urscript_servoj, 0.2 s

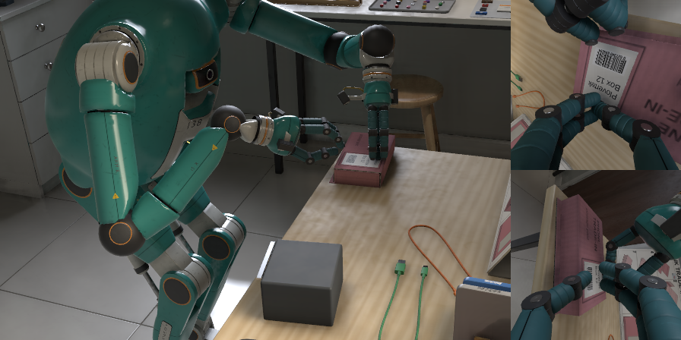R joints 35 32 -22 142 15 -63 32, 478 -55 66, 76 54 -37, 41 4 91, 8, tips 0 -13 145, 12 12 147, -12 12 147. L joints 85 35 -37 94 68 -81 -11, 568 -38 53, 16 -52 -84, -25 80 -55, 0, tips 0 4 144, 12 -3 146, -12 -3 146. Torso joints 350. Base. Camera 915 -1310 725, -39 79 -47, 91 41 -8
servoj([0.6150, 0.5603, -0.3769, 2.4711, 0.2584, -1.0980, 0.5500]) # right
rq_move(239) # right
set_thumb([0.000, -0.013, 0.145]) # right
set_index([0.012, 0.012, 0.147]) # right
set_middle([-0.012, 0.012, 0.147]) # right
servoj([1.4782, 0.6042, -0.6476, 1.6427, 1.1868, -1.4205, -0.1879]) # left
rq_move(255) # left
set_thumb([0.000, 0.004, 0.144]) # left
set_index([0.012, -0.003, 0.146]) # left
set_middle([-0.012, -0.003, 0.146]) # left
set_torso([0.350])
set_base([0.000, 0.000, 0.0000])

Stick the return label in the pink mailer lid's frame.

servoj([0.6113, 0.5776, -0.3709, 2.4781, 0.2850, -1.0876, 0.5441]) # right
rq_move(238) # right
set_thumb([0.000, -0.014, 0.146]) # right
set_thumb([0.000, -0.004, 0.140]) # left
set_index([0.012, 0.004, 0.143]) # left
set_middle([-0.012, 0.004, 0.143]) # left
